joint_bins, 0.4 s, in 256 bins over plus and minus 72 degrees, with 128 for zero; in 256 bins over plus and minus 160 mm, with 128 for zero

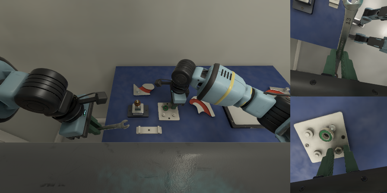R joints 70 30 -71 98 62 -95 -27, 448 -136 26, 0 0 -100, 100 -1 0, 22. L joints 104 55 -99 143 83 -73 3, 278 160 143, 1 -21 -98, -100 -7 0, 12. Torso joints 497. Base. Head 0 54. Camera 115 0 551, 59 0 -81, 0 -100 0

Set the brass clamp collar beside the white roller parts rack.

130 128 129 130 130 125 129 50 128 128 128 128 128 128 128 0 128 128 128 128 128 128
